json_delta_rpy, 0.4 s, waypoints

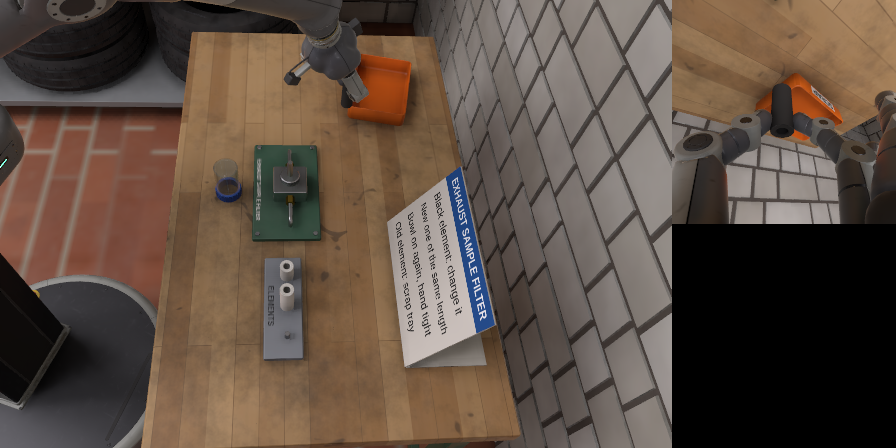R 588 555 1013, 20 36 -91, -78 62 8, 18, tips 0 -24 176, 30 100 174, 0 18 178, -30 106 171. Camera 765 -289 1824, -10 53 -84, 95 29 7

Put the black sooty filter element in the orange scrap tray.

{"arm": {"position": {"x": 29.1, "y": 92.7, "z": -25.0}, "rotation": {"roll": 0.7, "pitch": -0.5, "yaw": 0.0}, "grip": 0.02, "thumb": {"thumb_x": 0.0, "thumb_y": 11.6, "thumb_z": -4.1}, "index": {"index_x": 0.0, "index_y": -5.8, "index_z": 1.6}, "middle": {"middle_x": 0.0, "middle_y": -16.7, "middle_z": -6.9}, "ring": {"ring_x": 0.0, "ring_y": -6.4, "ring_z": 3.6}}}
